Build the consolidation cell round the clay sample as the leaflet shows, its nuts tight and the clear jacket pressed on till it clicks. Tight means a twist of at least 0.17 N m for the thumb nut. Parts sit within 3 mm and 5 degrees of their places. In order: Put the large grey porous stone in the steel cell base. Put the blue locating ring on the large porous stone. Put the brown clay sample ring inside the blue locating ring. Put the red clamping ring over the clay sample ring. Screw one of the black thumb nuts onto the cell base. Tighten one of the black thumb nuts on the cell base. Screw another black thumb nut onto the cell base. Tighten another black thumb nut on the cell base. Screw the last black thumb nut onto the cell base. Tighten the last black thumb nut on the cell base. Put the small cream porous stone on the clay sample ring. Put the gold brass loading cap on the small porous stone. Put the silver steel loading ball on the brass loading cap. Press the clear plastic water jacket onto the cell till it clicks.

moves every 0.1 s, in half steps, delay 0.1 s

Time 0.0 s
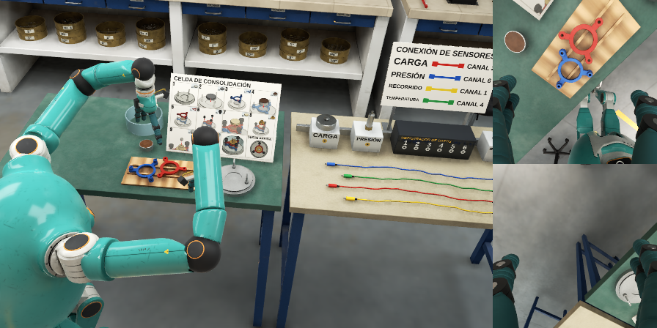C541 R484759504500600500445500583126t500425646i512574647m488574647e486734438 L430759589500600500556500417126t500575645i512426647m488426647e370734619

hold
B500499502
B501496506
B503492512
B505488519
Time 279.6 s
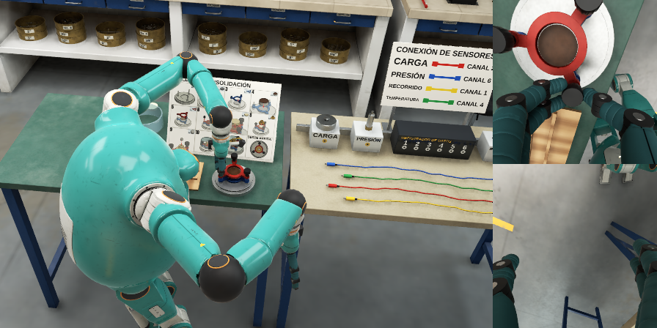C541 R538771460500600500458500591126t500425646i512574647m488574647e499703398 L492790574501600503502503400016t500517645i512483647m488484647e458725639

L500500500499586498500
L500502500499588498500
L500500500500588500500
L500500500500586500500
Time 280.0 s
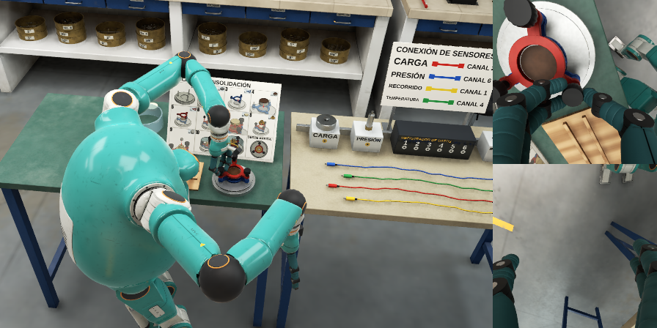C541 R538771460500600500458500591126t500425646i512574647m488574647e499703398 L491790575503600502441503419016t500517645i512483647m488484647e456725640

L500502500500586500500
L500500500500588500500
L501500502500588500500
L501502502498588501500
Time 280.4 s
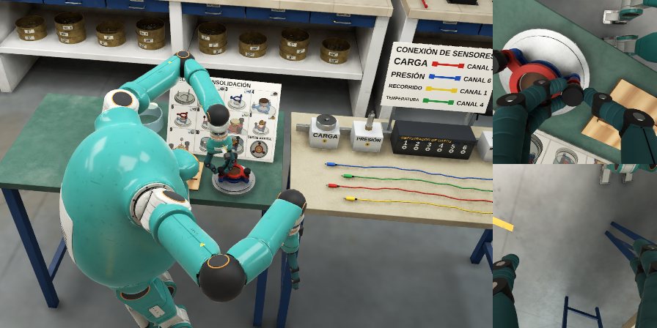C541 R538771460500600500458500591126t500425646i512574647m488574647e499703398 L491790575503600500404503472016t500517646i512483647m488484647e455725641

L501502502500586500500
L503502501500586500500
L503500501500588500500
L503500501500588500500
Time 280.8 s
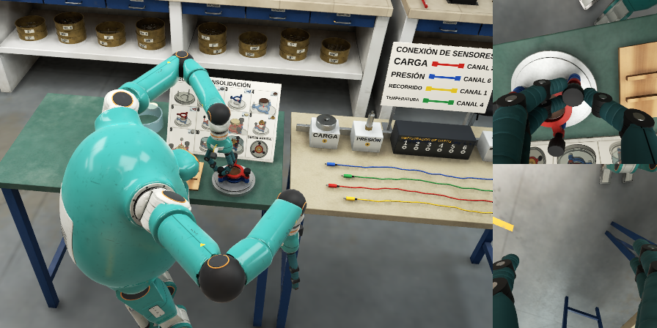C541 R538771460500600500458500591126t500425646i512574647m488574647e499703397 L491790575502600498407503537016t500517646i512484647m488484647e454725641

L502502499500570500500
L502502499500536500500
hold
hold
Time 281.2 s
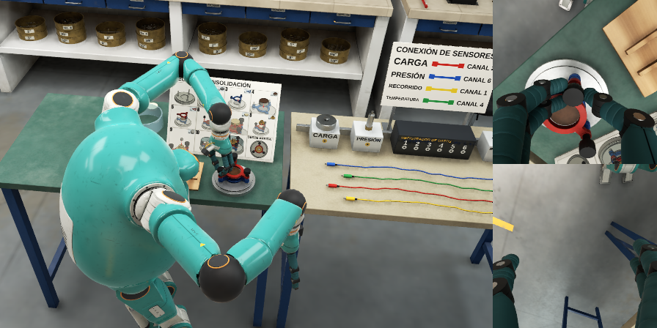C541 R538771460500600500458500591126t500425646i512574647m488574647e499703398 L491790576501600497429503571016t500517646i512484647m488484647e453726642

L499500498500456500500t500493498i500506499m500505499
L499500498500412500500t500497499i500502499m500502499
L501502497500396500500t500501500i500499500m500499500e502498499
L501502497500394500500t500502500i500498500m500498500
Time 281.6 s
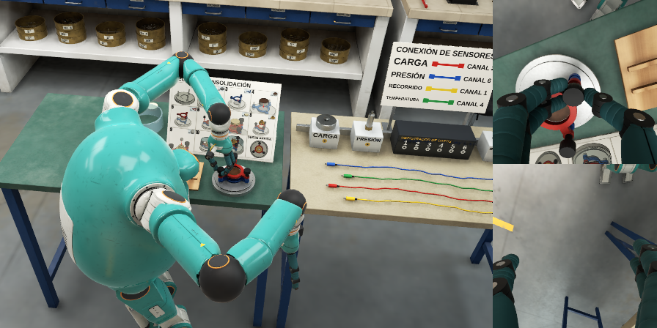C541 R539771460500600500458500591126t500425646i512574647m488574647e499703398 L491790575502600498407503536017t500518646i512484647m488484647e453726642

L499500496500396500500t500503500i500496500m500497500
L499502496500396500500t500504500i500495500m500496500
L501500497500394500500t500506500i500493500m500493500
L501500497500394500500e507498495
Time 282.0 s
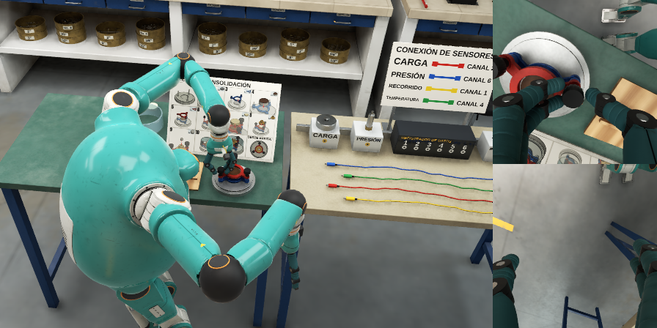C541 R539771460500600500458500591126t500425646i512574647m488574647e499703397 L491790575503600500409503459025t500522646i512480647m488480647e455726641

L502500499500396500500m500496500
L502500499500396500500
L502500499500394500500
L503500501500394500500
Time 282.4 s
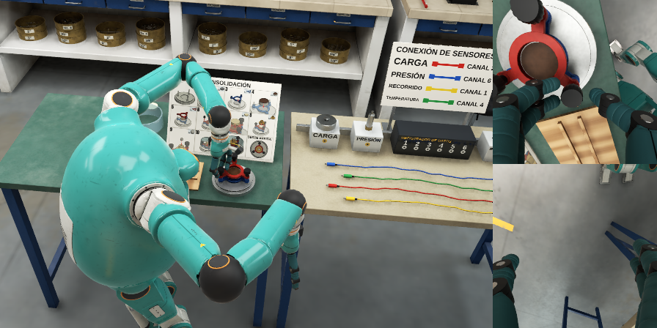C541 R539771460500600500458500591126t500425646i512574647m488574647e499703397 L491790574502600502465503406033t500526646i512475647m488475647e456727639

L503500501500396500500e506498498
L503500501500396500500
L503500501502396499500
L501498502502396499500
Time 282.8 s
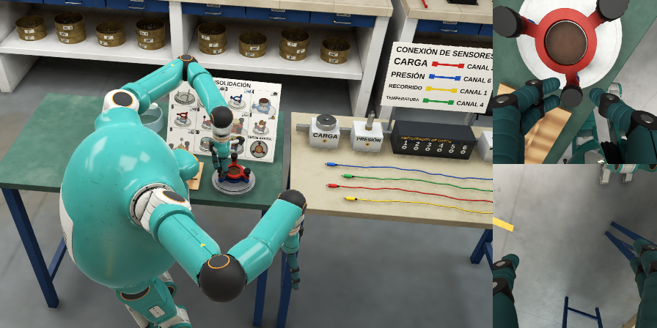C541 R539771460500600500458500591126t500425646i512574647m488574647e499703398 L492790574500600503542503409033t500526646i512475647m488475647e458727639

L501500502500394500500
L501502502500394500500
L499502503500396500500e497498502
L499500503500396500500
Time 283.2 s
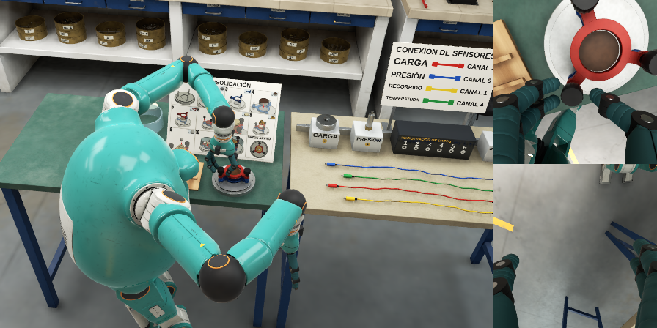C541 R539771460500600500458500591126t500425646i512574647m488574647e499703397 L492790575498600502594503466033t500526646i512475647m488475647e458728639

L501500502500396500500
L501500502500394500500
L499500503500394500500
L498500501500396500500
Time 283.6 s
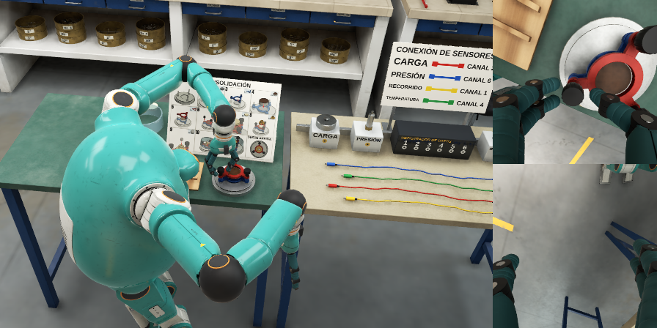C541 R539771460500600500458500591126t500425646i512574647m488574647e499703397 L492790575497600500590503543033t500526646i512475647m488475647e457729639

L498500501500396500500e492496506
L499500503500396500500
L499498503500396500500
L498500501500402500500
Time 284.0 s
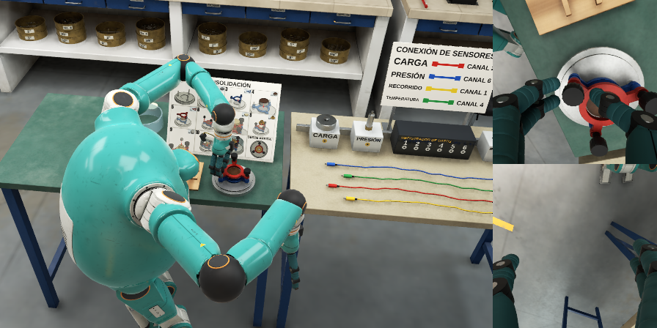C541 R539771460500600500458500591126t500425646i512574647m488574647e499703397 L492790576498600498533503594033t500526646i512475647m488475647e455728641

L497500499500438500500
L499500498
hold
hold
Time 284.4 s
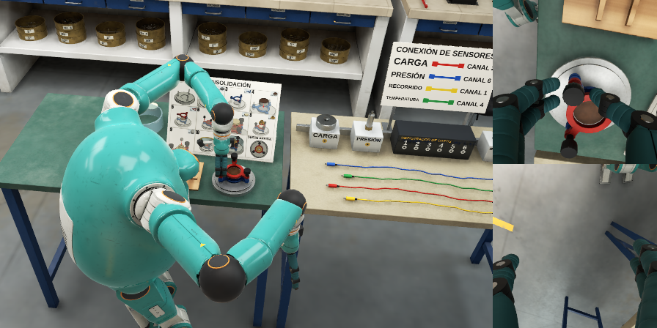C541 R539771460500600500458500591126t500425646i512574647m488574647e499703397 L492790576499600497497503600033t500526646i512475647m488475647e454729641

Lt500494500i500505500m500505500
Li500506500m500506500
Lt500494500
L498500501t500494500i500506500m500506500
Lt500494500i500506500m500506500
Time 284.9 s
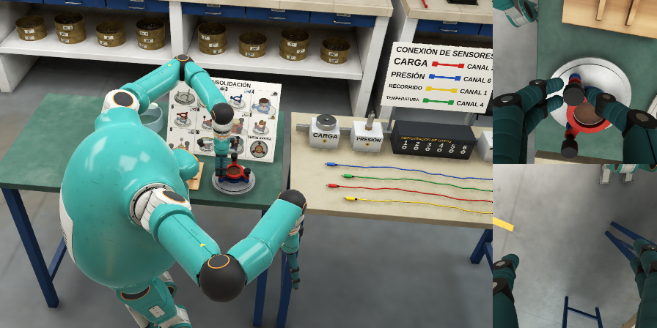C541 R539771460500600500458500591126t500425646i512574647m488574647e499703397 L492790576499600497497503600023t500520646i512480647m488480647e454729641

L500500500t500498500i500506500m500506500
Lt500497499i500502499m500502499
Lt500494497i500504498m500503498
Lt500490496i500505497m500505497
Lt500490496i500506498m500506498
hold
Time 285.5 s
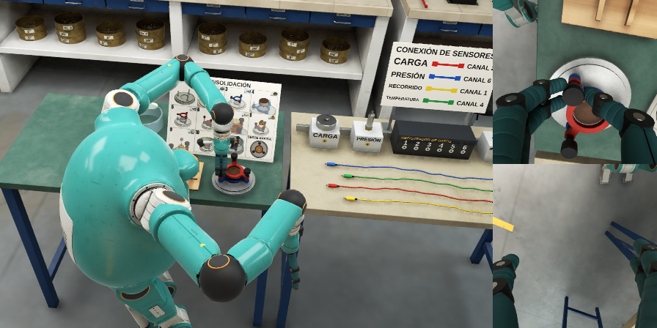C541 R539771460500600500458500591126t500425646i512574647m488574647e499703398 L492790576499600497497503600017t500517646i512483647m488484646e454729641

hold
L500500500500520500500
L502500499500554500500
L502500499500578500500
L502502499500586500500
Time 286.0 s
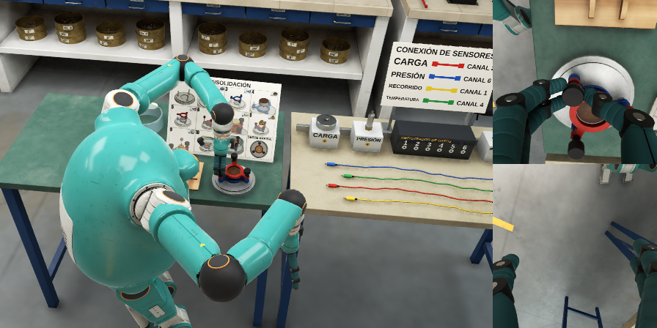C541 R539771460500600500458500591126t500425646i512574647m488574647e499703397 L492790576498600497516503599017t500517646i512483647m488484647e454729641

L502502499500588500500
L502502499500588500500
L502502499500586500500
L502502499500586500500
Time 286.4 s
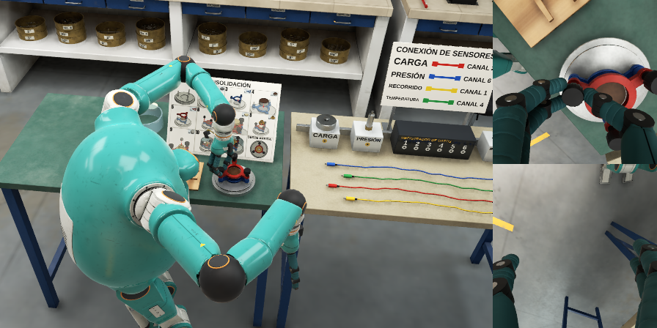C541 R539771460500600500458500591126t500425646i512574647m488574647e499703397 L492790575497600499573503569016t500517646i512483647m488484647e455729640

L501502497500588500500
L501502497500588500500
L501502497500586500500
L501500497500586500500
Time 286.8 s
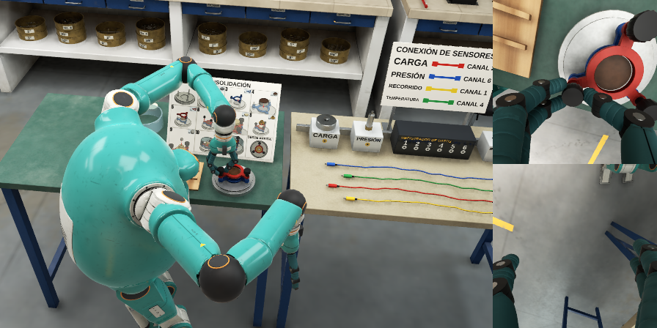C541 R538771460500600500458500591126t500425646i512574647m488574647e499703398 L492790575496600501599503510016t500517645i512483647m488484647e457730639

L501500497500588500500
L499502498499588498500
L499502498499588498500
L499500498500586500500i500507497
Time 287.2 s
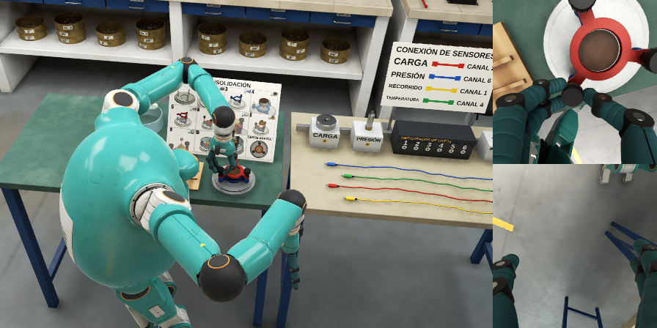C541 R538771460500600500458500591126t500425646i512574647m488574647e499703398 L492790575498600503585503447016t500517645i512483647m488484647e458730639

L499500498500586500500
L500502500500588500500
L500502500500588500500
L500500500500586500500
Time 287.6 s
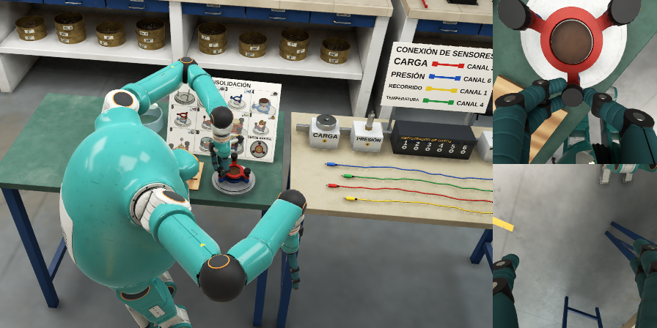C541 R539771460500600500458500591126t500425646i512574647m488574647e499703398 L492790574500600503535503406016t500517645i512483646m488484647e457730639

L500500500499586498500
L500502500499588498500
L500502500500588500500
L500500500500588500500
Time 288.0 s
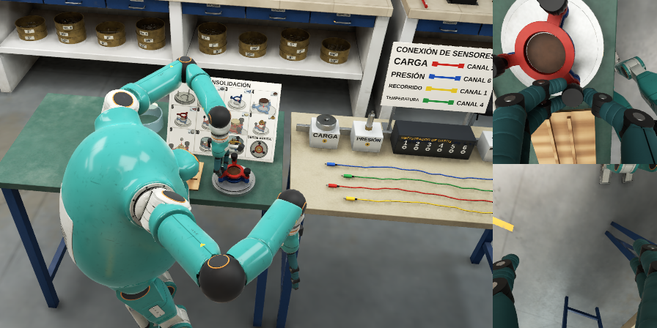C541 R538771460500600500458500591126t500425646i512574647m488574647e499703398 L491790574502600503470503405016t500517645i512483646m488484647e456730640

L500500500500586500500
L500502500500586500500
L501502502500588500500
L501500502500588500500
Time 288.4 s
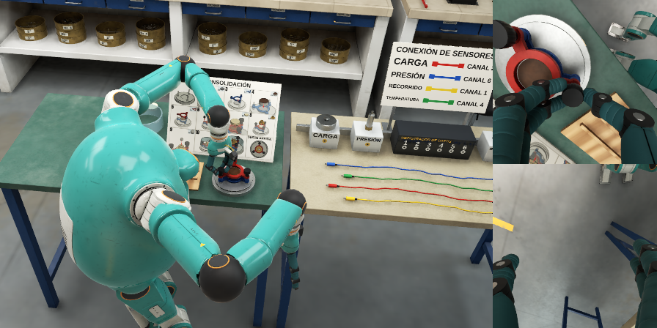C541 R538771460500600500458500591126t500425646i512574647m488574647e499703398 L491790575503600501418503442016t500517645i512483646m488484647e455729641

L501500502500586500500
L501502502498586501500
L503502501498588501500
L503502501500588500500
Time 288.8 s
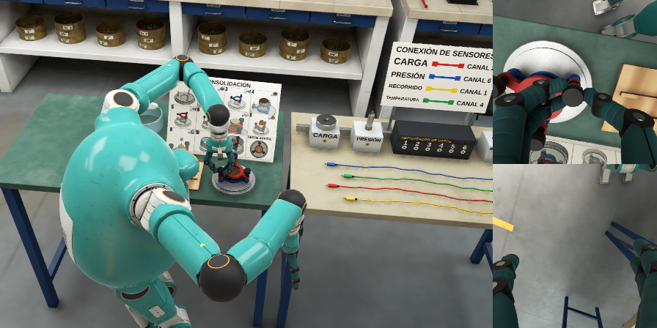C541 R538771460500600500458500591126t500425646i512574647m488574647e499703397 L491790575503600499400503504016t500517645i512483646m488484647e453729641

L503502501500586500500
L503502501500582500500
L500502500500554500500
L500500500500522500500
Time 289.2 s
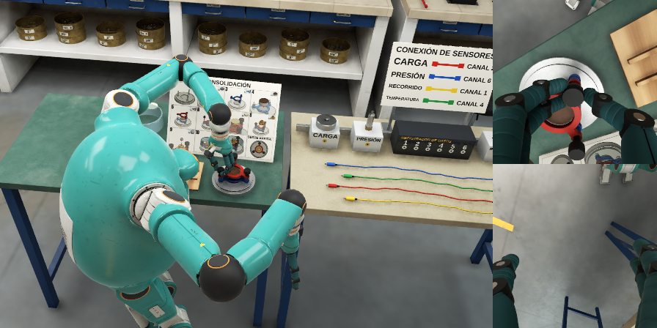C541 R538771460500600500458500591126t500425646i512574647m488574647e499703398 L491790576502600497423503563016t500517645i512483646m488484646e453729642

hold
hold
L501502497500456500500t500493498i500505499m500504498
L499502496500412500500t500497499i500502499m500502499
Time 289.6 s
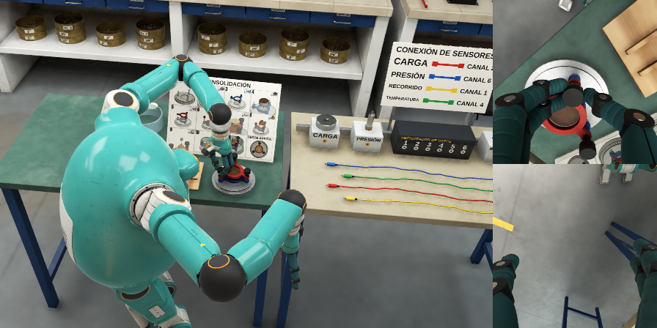C541 R539771460500600500458500591126t500425646i512574647m488574647e499703398 L491790576501600497429503571016t500517645i512483646m488484646e453729642

L499502496500396500500t500501500i500499500m500499500
L499502496500394500500t500502500i500498500m500498500e505500497
L499500496500394500500t500503500i500496500m500497500
L501500497500394500500t500504500i500495500m500496500
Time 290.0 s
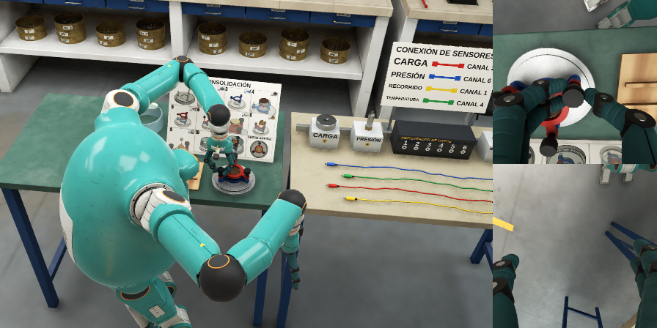C541 R539771460500600500458500591126t500425646i512574647m488574647e499703397 L491791575503600499400503507019t500519646i512483646m488482647e454730641

L502500499500394500500t500506500i500494500m500493500
L502500499500396500500
L502500499500396500500m500497500
L502500499500394500500
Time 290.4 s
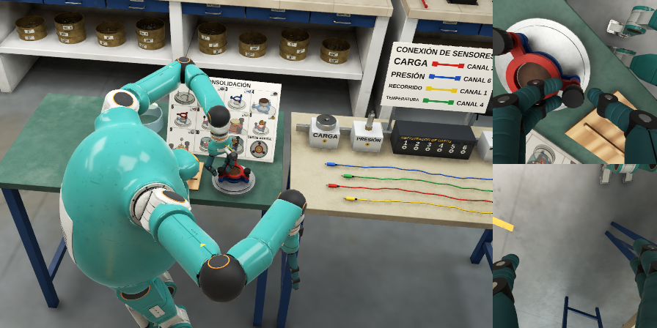C541 R539771460500600500458500591126t500425646i512574647m488574647e499703397 L491791575503600501425503434030t500524646i512477646m488476647e455731640

L502500499500394500500e509498496
L502500499500396500500
L503500501500396500500
L503500501502394499500
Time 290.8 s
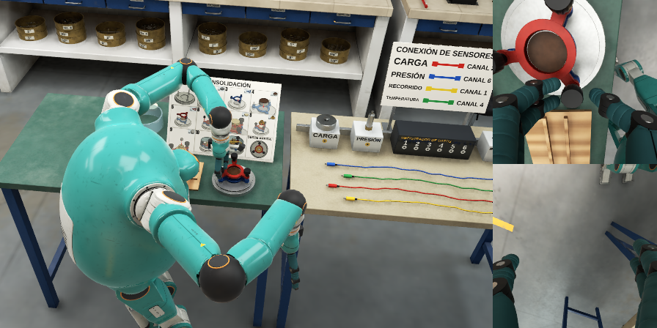C541 R539771460499600500458500591126t500425646i512574647m488574647e499703398 L492791574501600503494503400033t500525646i512476646m488475647e457732639

L503502501500394500500
L503500501500396500500
L501500502500396500500
L501500502500396500500
